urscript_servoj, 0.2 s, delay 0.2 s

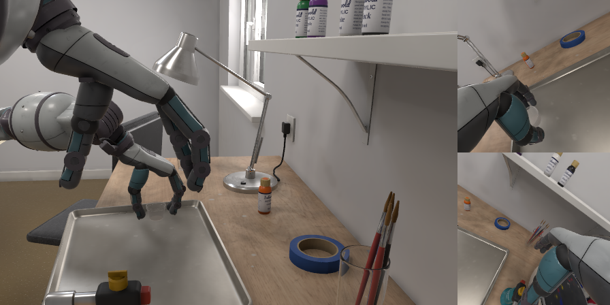R joints 152 30 -76 119 -95 102 -93, 600 30 273, 0 0 -100, 100 0 0, 119, tips 21 -14 152, 30 130 154, 6 130 155. L joints -46 86 91 129 65 -74 55, 599 480 33, 1 0 -100, -95 -30 -1, 56, tips 22 -19 153, 30 -96 155, 5 -96 154. Torso joints 271. Camera 655 -423 421, 12 96 -27, 99 -13 1
servoj([2.6521, 0.5272, -1.3329, 2.0697, -1.6638, 1.7719, -1.6290]) # right
rq_move(0) # right
set_thumb([0.021, -0.014, 0.152]) # right
set_index([0.030, 0.130, 0.154]) # right
set_middle([0.006, 0.130, 0.155]) # right
servoj([-0.8107, 1.4996, 1.5951, 2.2584, 1.1281, -1.2932, 0.9686]) # left
rq_move(134) # left
set_thumb([0.022, -0.019, 0.153]) # left
set_index([0.030, -0.096, 0.155]) # left
set_middle([0.005, -0.096, 0.154]) # left
set_torso([0.271])

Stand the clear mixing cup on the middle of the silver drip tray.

servoj([-0.7890, 1.5028, 1.6089, 2.2525, 1.1529, -1.3177, 0.9537]) # left
rq_move(116) # left
set_thumb([0.022, -0.014, 0.153]) # left
set_index([0.030, -0.102, 0.155]) # left
set_middle([0.005, -0.102, 0.154]) # left
